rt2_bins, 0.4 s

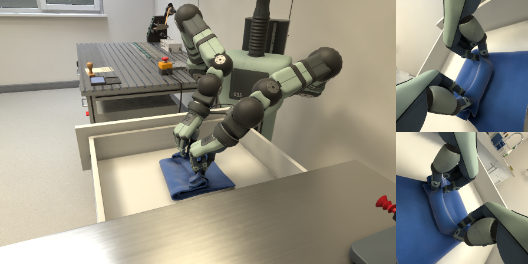R 547 -67 811, 0 0 -100, 94 -34 0, 0, tips 12 37 104, 13 51 105, 6 38 53, -8 36 47. L 608 1 811, -1 -1 -100, -34 94 0, 0, tips 12 -36 104, 13 -51 105, 6 -38 53, -8 -36 47. Camera 1155 200 1221, -83 -32 -45, -38 92 4

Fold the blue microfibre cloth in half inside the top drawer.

0 128 128 128 128 128 128 255 128 128 128 128 128 128 128 128 128 128 128 128 129 127 128 128 128 128 255 128 128 128 128 128 128 128 128 128 128 128 128
